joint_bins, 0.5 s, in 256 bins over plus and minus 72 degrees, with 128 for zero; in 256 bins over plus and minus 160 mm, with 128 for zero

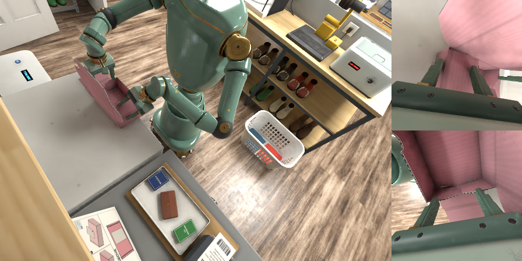R joints 67 24 -57 96 116 -141 20, 497 -121 77, 1 1 -100, 100 5 1, 75. L joints 58 38 -65 121 54 -85 112, 516 81 86, 63 -33 -70, 5 -89 46, 56. Torso joints 310. Base. Camera 716 534 785, -48 -24 -85, -72 66 22

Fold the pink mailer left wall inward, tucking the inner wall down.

128 128 128 128 128 128 128 176 133 118 120 123 132 101 132 106 128 128 128 128
